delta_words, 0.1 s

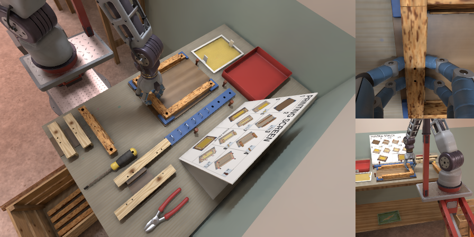R -51 645 407, 0 100 0, 75 0 66, 23, tips 18 -19 145, 18 20 146, -18 20 146, -18 -19 145. Base. Camera 1505, 9 90 43, 100 -10 0

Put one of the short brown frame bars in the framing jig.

R right 0 tipaway 0 close 15t500524489i500463478m500464479r500533482 B500500500
